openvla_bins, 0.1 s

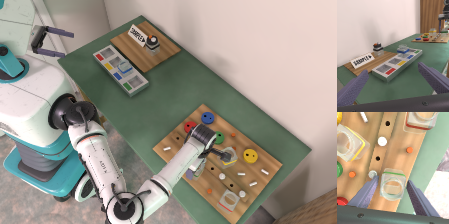R 102 210 976, 0 53 85, -58 69 -44, 73. L -488 -323 1246, 97 19 12, -10 84 -53, 128. Base. Camera 996, 0 -54 -84

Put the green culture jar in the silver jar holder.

128 128 128 128 128 128 136 128 128 128 128 128 128 255 128 128 128
